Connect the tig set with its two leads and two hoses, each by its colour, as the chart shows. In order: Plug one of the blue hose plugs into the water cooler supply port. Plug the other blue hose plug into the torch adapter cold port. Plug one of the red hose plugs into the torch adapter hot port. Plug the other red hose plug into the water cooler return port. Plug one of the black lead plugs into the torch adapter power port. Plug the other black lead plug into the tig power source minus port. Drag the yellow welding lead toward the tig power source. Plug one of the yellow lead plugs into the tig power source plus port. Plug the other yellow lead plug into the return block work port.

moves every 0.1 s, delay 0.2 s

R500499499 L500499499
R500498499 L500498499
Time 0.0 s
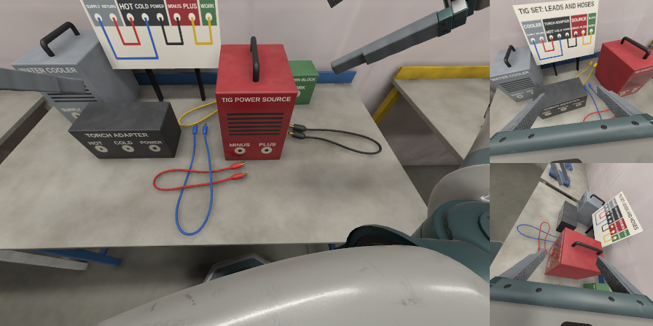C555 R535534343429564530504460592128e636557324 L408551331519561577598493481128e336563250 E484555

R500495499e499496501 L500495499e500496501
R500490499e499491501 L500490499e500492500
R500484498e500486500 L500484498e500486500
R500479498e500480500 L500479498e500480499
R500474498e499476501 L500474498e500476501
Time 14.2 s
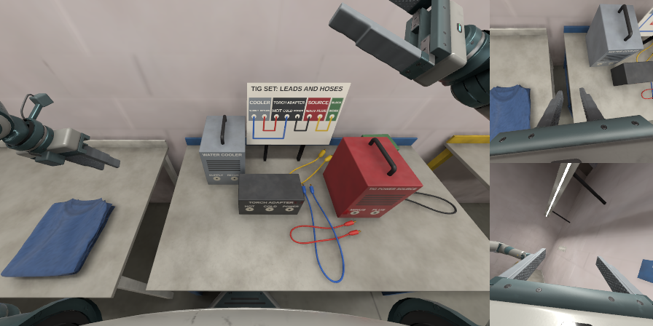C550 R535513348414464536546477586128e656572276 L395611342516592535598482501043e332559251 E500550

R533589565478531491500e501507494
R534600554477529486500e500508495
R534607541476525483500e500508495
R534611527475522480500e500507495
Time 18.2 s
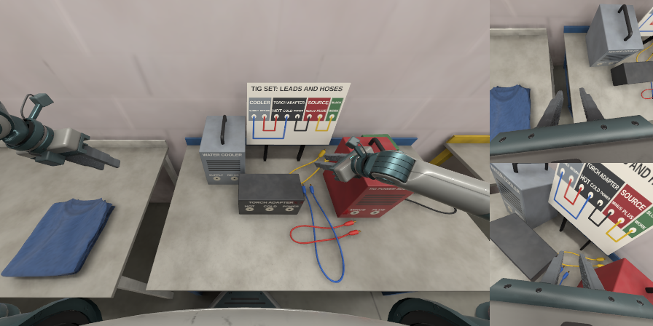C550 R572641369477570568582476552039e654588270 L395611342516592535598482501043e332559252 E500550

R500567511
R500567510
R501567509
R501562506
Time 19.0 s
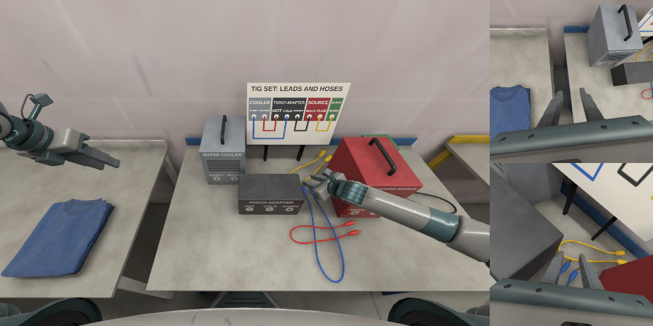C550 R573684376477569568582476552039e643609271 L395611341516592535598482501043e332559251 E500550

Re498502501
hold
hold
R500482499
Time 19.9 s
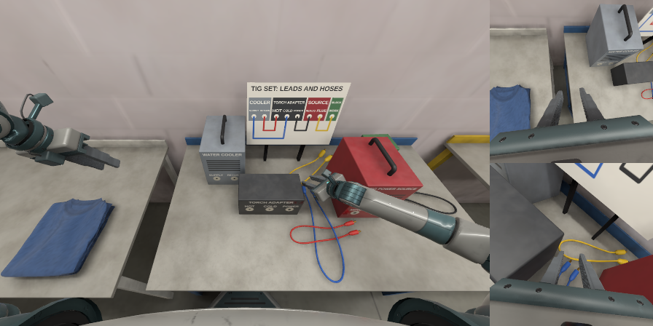C550 R573677376477569568582476552039e646603272 L395611341516592535598482501043e332559251 E500550

R502431497
R505432493500500501500
R514438483500500503500
R524446473500500505500
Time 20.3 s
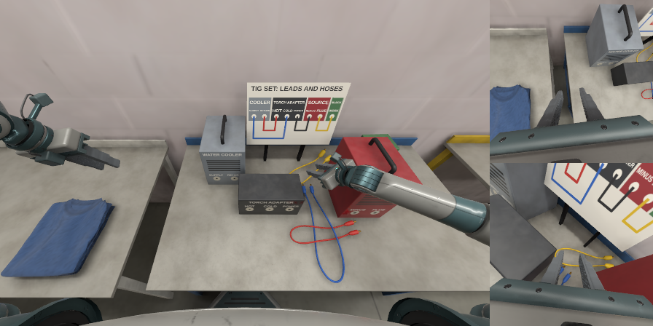C550 R573654376477569568582476552039e651591273 L395611341516592535598482501043e332559251 E500550

R534457464500500507500
R540465458500500508500
R543471454499501508500
R543472454499501509500
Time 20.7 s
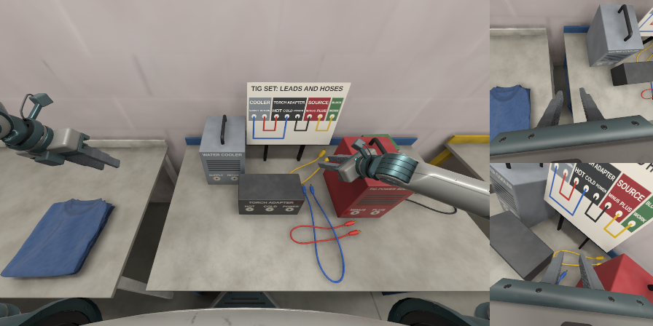C550 R582636365473568568584481551039e660574260 L395611341516592535598482501043e332559251 E500550

R542473454499501509500
R542473454500500509500
R542473453500500509500
R542473454500501509500
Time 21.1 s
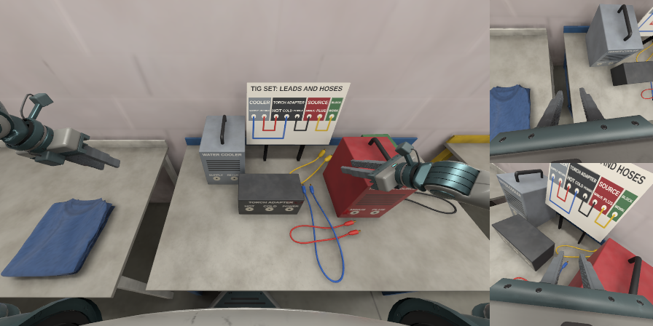C550 R595628352468566568586489551039e665551240 L395610342516592535598482501043e331559252 E500550

R539475458500501508500
R533478465500501506500e482426486
R521485478500500504500
hold
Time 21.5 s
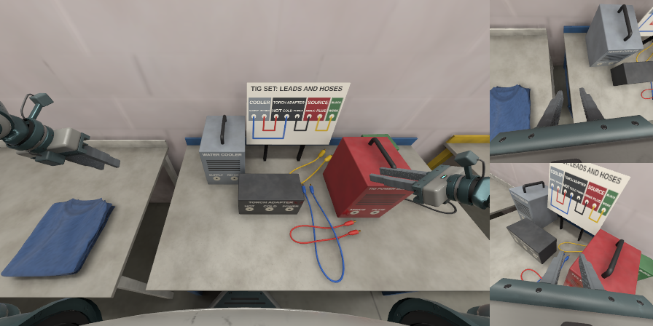C550 R610619337462562569587498549039e661525228 L395610342516592535598482501043e331559252 E500550

R502498495
hold
hold
R500499498
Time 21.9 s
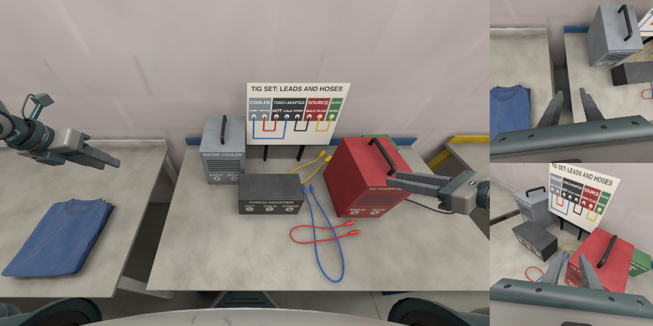C550 R612617334461562568587500550039e659518228 L395611342516592535598482501043e332559252 E500550

hold
hold
B500495500
B500486500
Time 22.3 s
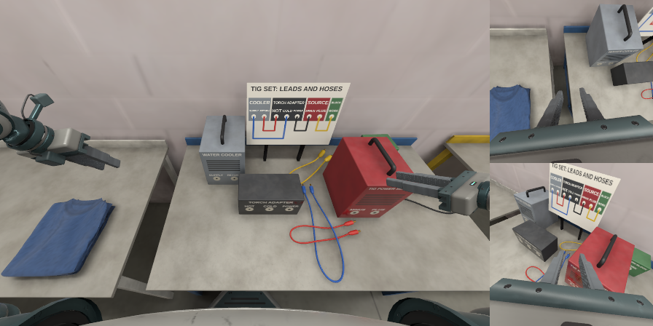C550 R612617334461561568587500550039e659518228 L395611342516592535598482501043e331559252 E500550

B500475500
B500466500
B500456500
B500448500
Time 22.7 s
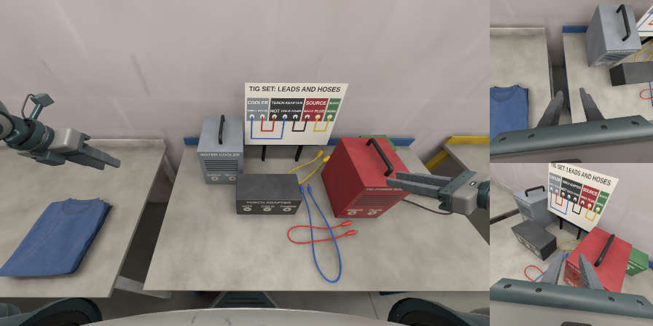C550 R613617334461562568587499550039e663518228 L396611342517592535598482501043e336559252 E500550

B500442500
B500437501
B500433501
B500431500
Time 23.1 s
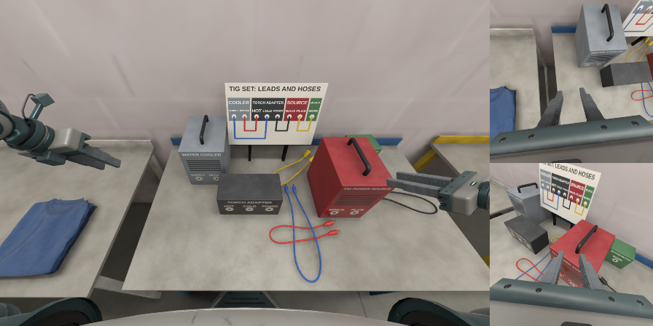C550 R613617334461562568587500550039e663518228 L395611342516592535598482501043e335559252 E500550

B500431500
B500431500
B500433500
B500438500
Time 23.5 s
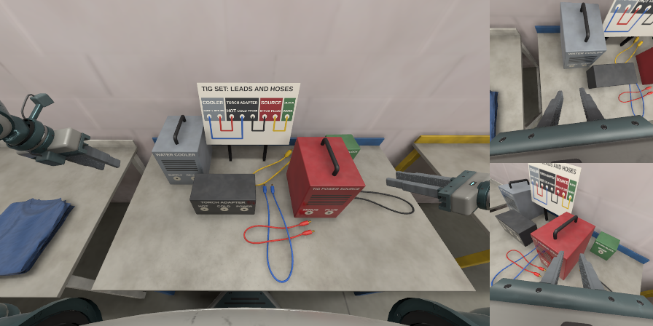C550 R612617334461562568587500550039e659518228 L395611342516592535598482501043e331559252 E500550

B500444501
B500451500
B500458500
B500468500
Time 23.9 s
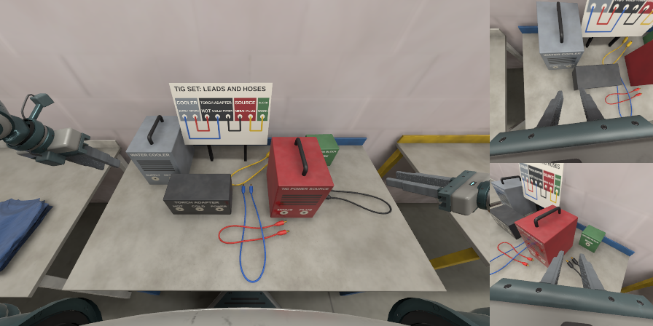C550 R612618334461561568587500550039e660518228 L394610342516592535598483501043e333559252 E500550

B500478500
B501488500
hold
hold
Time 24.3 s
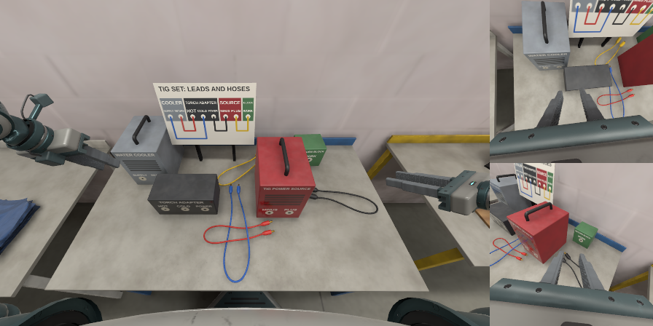C550 R611618334461561568587500550039e658518228 L394610342516592535598483501043e330559252 E500550

hold
hold
hold
hold
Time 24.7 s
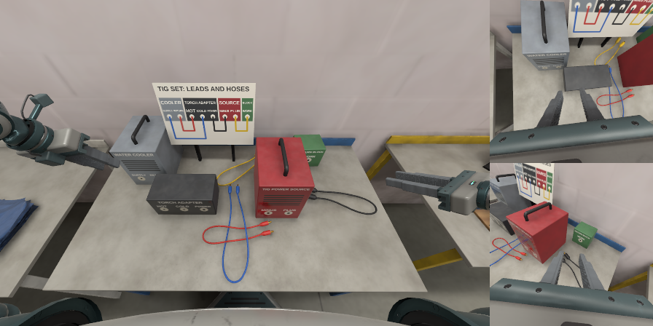C550 R612617334461562568587500550039e660518228 L395611342516592535598482501043e332559252 E500550

hold
hold
hold
hold
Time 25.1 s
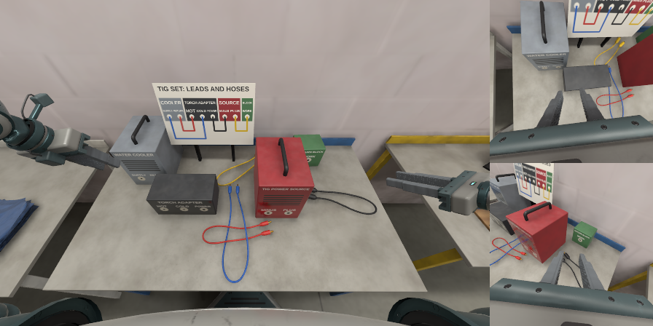C550 R612617334461561568587500550039e658518228 L395611342516592535598482501043e331559252 E500550

B498504503
B496511507
B492520513
B489529518
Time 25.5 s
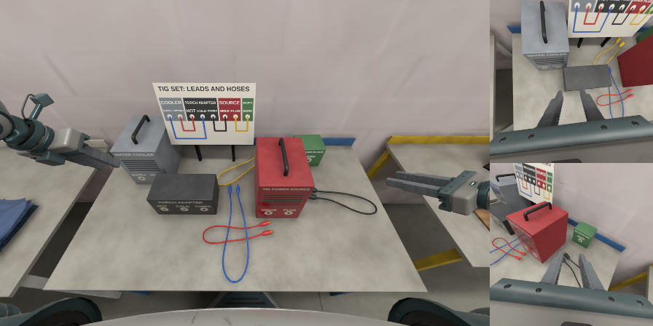C550 R612618334461562568587500550039e657518228 L394611342516592535598483501043e330559251 E500550

B485537523
B483543528
B480549532
B477555535
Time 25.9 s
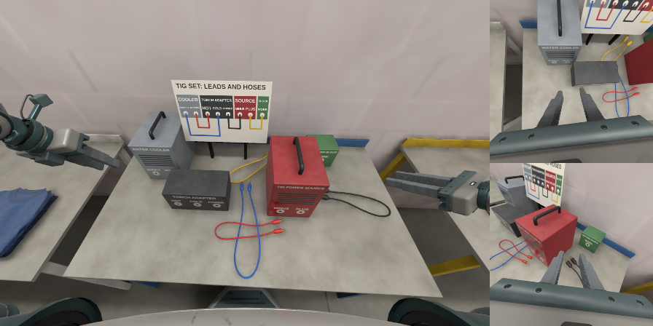C550 R611617333461561568587500550039e655518228 L394611341516592535598483501043e328558248 E500550

B475559538
B474562541
B473565543
B472566543
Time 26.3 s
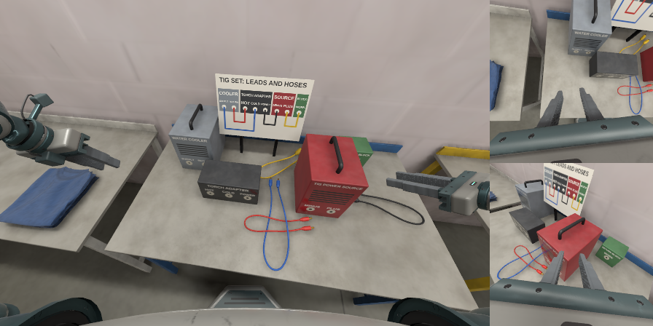C550 R612617333461562568587500550039e655518229 L395611341516592535598483501043e327559247 E500550

B471566544
B472566543
B473564542
B474561540
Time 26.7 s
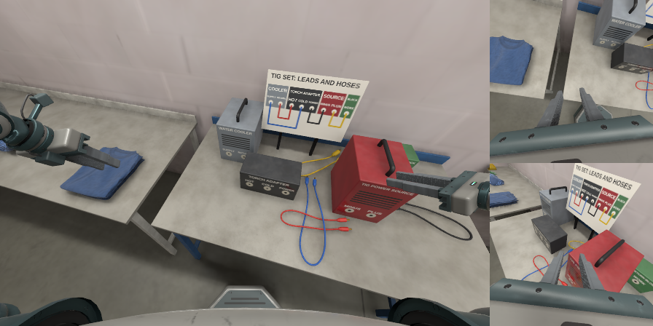C550 R612617333461562568587500550039e655518229 L395611341516592535598482501043e328559247 E500550

B476556537
B479552534
B481546530
B484539526
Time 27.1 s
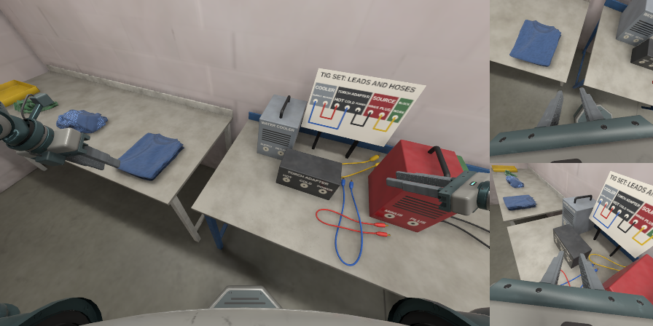C550 R613617334461562568587500550039e657518229 L395611342516592535598482501043e330559249 E500550

B487532521
B491524516
B494516510
B497507505
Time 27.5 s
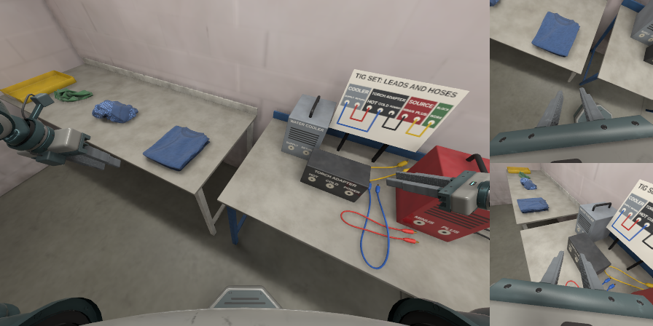C550 R613617334461562568587500550039e659518229 L395611342516592535598482501043e332559252 E500550

hold
hold
hold
hold
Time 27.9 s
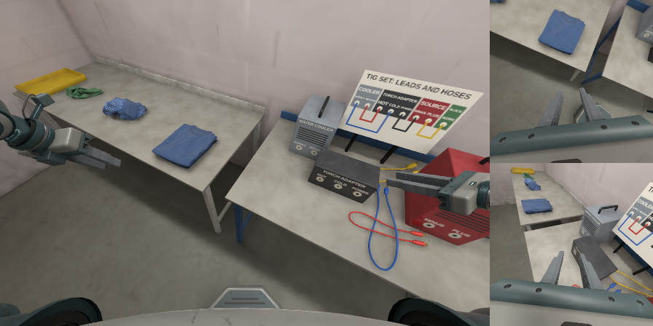C550 R613617334461562568587500550039e659518228 L395611342516592535598482501043e332560252 E500550

hold
hold
hold
hold
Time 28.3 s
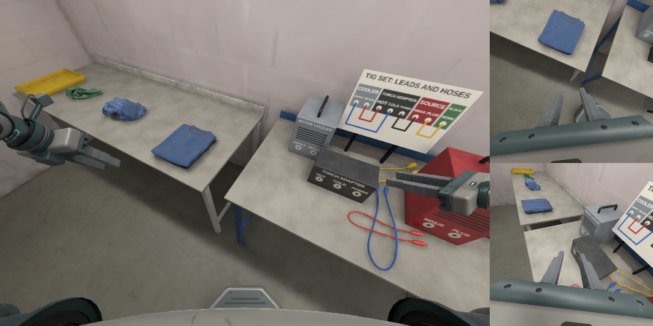C550 R612617334461562568587500550039e659518228 L395611342516592535598482501043e332559252 E500550

hold
E494500
E473500
E442500
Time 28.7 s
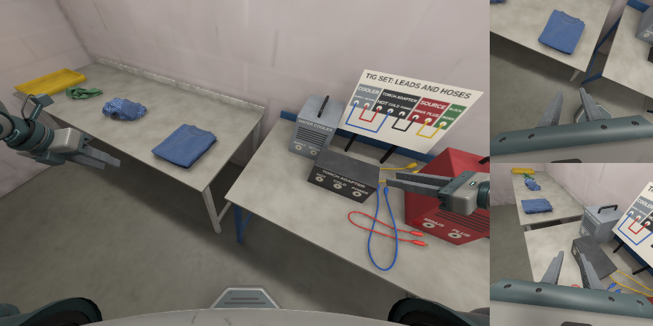C550 R612617334461562568587500550039e659518228 L395611342516592535598482501043e331559252 E500550

E409500
E389500
E388500
E407500
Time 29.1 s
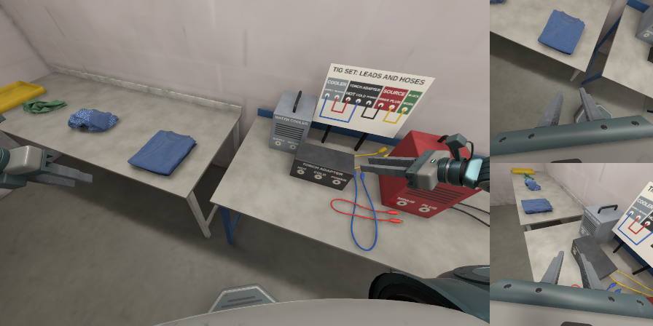C550 R584617359445562557572500570039e655518268 L371611313507592538595482526043e332559210 E486550

E440500
hold
hold
hold
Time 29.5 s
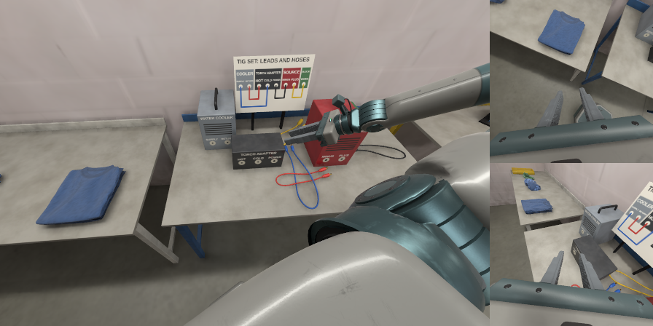C550 R530617382428562532540500591039e631518325 L350611260492592538578482559043e353559150 E464550

hold
hold
hold
R504510512502503500500
R507520525503506500500
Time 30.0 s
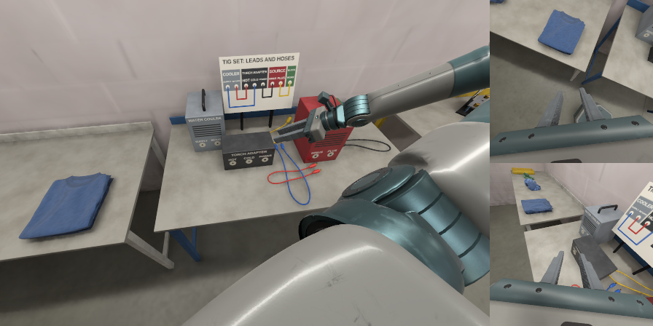C550 R529617383428562531539500592039e629518326 L350611258492592538578482560043e354559148 E463550

R508528533504508500500
R509529535504508500500
R508529533504508500500e508552504
R507527532504508500500e503546506
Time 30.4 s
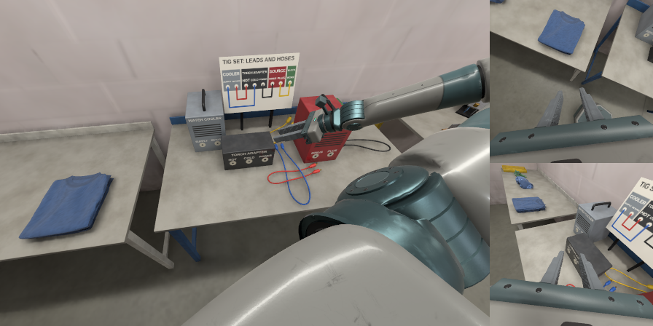C550 R531626393430560539547496588039e634533327 L350611258492592538578482560043e354559148 E463550

R507526532504508499500e501541507
R507526533504509499500e498538508 Le500501502
R507525531503508499500
R508525531503508499500
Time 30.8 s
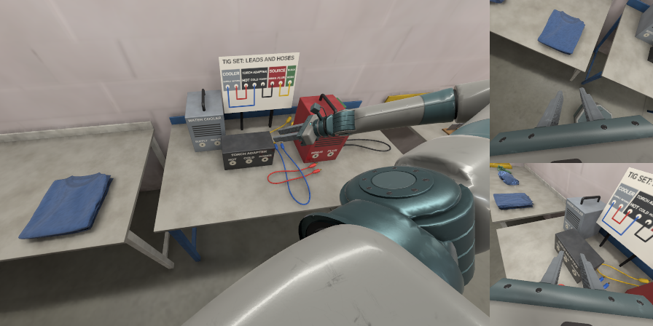C550 R533634402434559547553493584039e635547329 L350611258492592538578482560043e354559148 E463550

R508525531504508499500
R508525531504508499500e487521517
R508526531504508499500e483514521
R509528534504508499500
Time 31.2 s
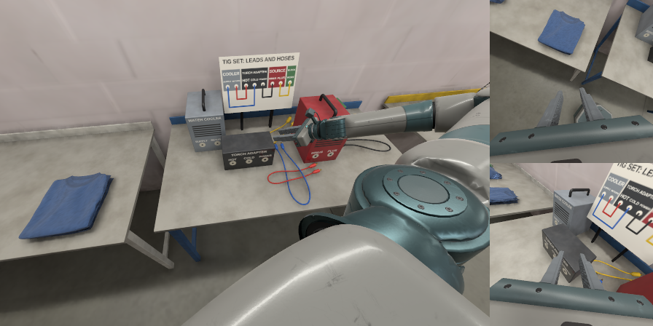C550 R536643413439558554560490579039e632556332 L350611258492592538578482560043e354559148 E463550

R509529535504509499500
R510531538505509499500
R511535542505510498500e463508539
R512540546505511498500e460518538
